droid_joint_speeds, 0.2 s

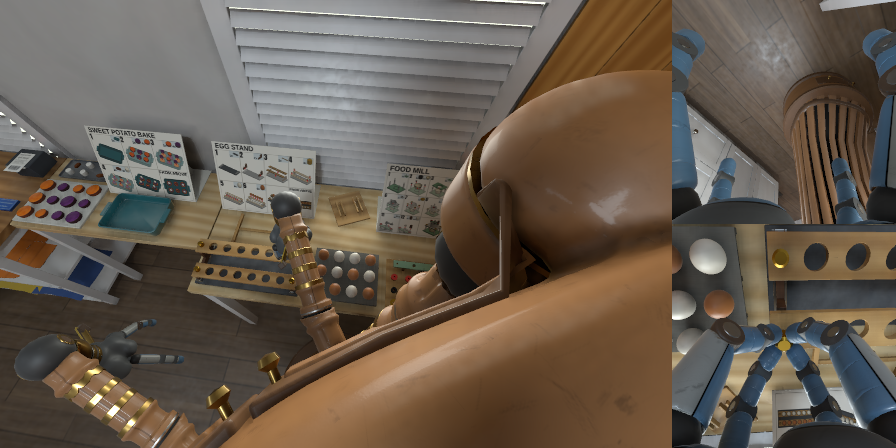R joints 79 -25 -74 117 -21 -108 -17, 486 -125 136, 1 7 -100, 100 6 2, 15, tips 0 -17 178, 17 0 179, 0 18 179, -18 0 179. L joints -3 -6 27 119 3 -113 127, 435 418 131, 0 0 -100, 86 -50 0, 195, tips 0 110 179, 110 0 179, 0 -110 179, -110 0 179. Torso joints 563. Base. Camera 89 -36 991, 42 -28 -86, -56 -83 0

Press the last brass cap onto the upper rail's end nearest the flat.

[0.01, 0.00, -0.02, 0.00, 0.00, 0.00, 0.00, 1.00, 0.000, 0.000, 0.000, 0.000, 0.000, 0.000, 0.000, 0.000, 0.000, 0.000, 0.000, 0.000, 0.00, 0.00, 0.00, 0.00, 0.00, 0.00, 0.00, 0.00, 0.000, 0.000, 0.000, 0.000, 0.000, 0.000, 0.000, 0.000, 0.000, 0.000, 0.000, 0.000, 0.000, 0.000, 0.000, 0.00]
